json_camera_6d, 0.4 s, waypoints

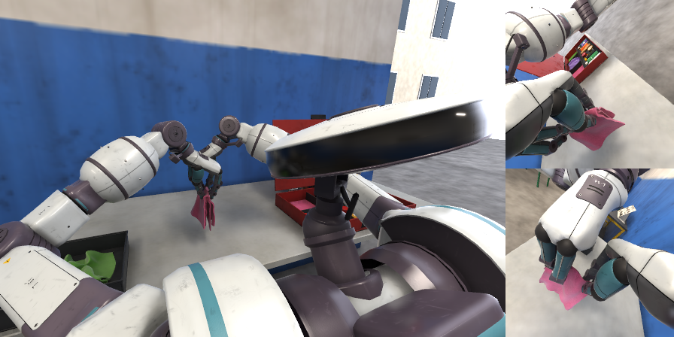R -195 68 932, -6 94 33, -91 8 -41, 0, tips 24 41 154, 32 62 155, 6 60 154. L -162 91 860, -9 89 44, -91 10 -39, 7, tips 20 -41 154, 29 -68 155, 5 -69 156. Base. Camera 1361, 2 -96 -28
{"right": {"position": [-0.195, 0.068, 0.932], "rotation": [0.410, 0.326, -0.852, -0.910, 0.085, -0.406], "gripper": 0.000, "thumb": [0.024, 0.041, 0.154], "index": [0.032, 0.062, 0.155], "middle": [0.006, 0.060, 0.154]}, "left": {"position": [-0.162, 0.091, 0.860], "rotation": [0.396, 0.439, -0.806, -0.914, 0.105, -0.392], "gripper": 0.007, "thumb": [0.020, -0.041, 0.154], "index": [0.029, -0.068, 0.155], "middle": [0.005, -0.069, 0.156]}, "base": [0.000, 0.000, 0.000]}

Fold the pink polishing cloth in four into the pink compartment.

{"right": {"position": [-0.195, 0.068, 0.933], "rotation": [0.412, 0.328, -0.850, -0.909, 0.085, -0.407], "gripper": 0.000, "thumb": [0.024, 0.070, 0.143], "index": [0.028, 0.043, 0.147], "middle": [0.007, 0.053, 0.150]}, "left": {"position": [-0.161, 0.090, 0.860], "rotation": [0.397, 0.440, -0.805, -0.913, 0.104, -0.394], "gripper": 0.001, "thumb": [0.022, -0.058, 0.149], "index": [0.030, -0.058, 0.152], "middle": [0.006, -0.063, 0.153]}, "base": [0.007, -0.027, 0.000]}
